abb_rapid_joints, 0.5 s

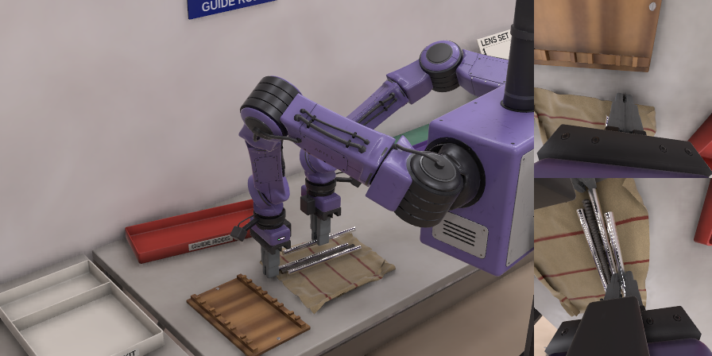R joints 96 1 56 78 -56 -69 14, 479 41 841, -1 0 -100, 97 -24 -1, 12. L joints 114 19 25 97 -49 -41 -45, 491 190 817, 0 0 -100, 97 -24 0, 4. Torso joints 785. Base. Camera -566 1211 1815, 64 -61 -46, -70 -71 -2
T_ROB_R: MoveAbsJ [96.3,0.7,56.3,78.2,-55.6,-69.3,14.0], vmax, fine, tool0;
T_ROB_R: g_MoveTo 11.9;
T_ROB_L: MoveAbsJ [114.3,18.8,24.6,97.2,-49.3,-40.7,-45.1], vmax, fine, tool0;
T_ROB_L: g_MoveTo 4.1;
Set_torso [784.8];
Set_base [0.0,0.0,0.0];

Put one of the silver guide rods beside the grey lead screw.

T_ROB_R: MoveAbsJ [96.4,0.8,56.3,78.3,-55.6,-69.3,14.1], vmax, fine, tool0;
T_ROB_R: g_MoveTo 6.6;
T_ROB_L: MoveAbsJ [114.6,17.7,24.9,97.6,-49.0,-40.5,-44.1], vmax, fine, tool0;
T_ROB_L: g_MoveTo 7.1;
Set_base [-0.2,0.0,0.0];
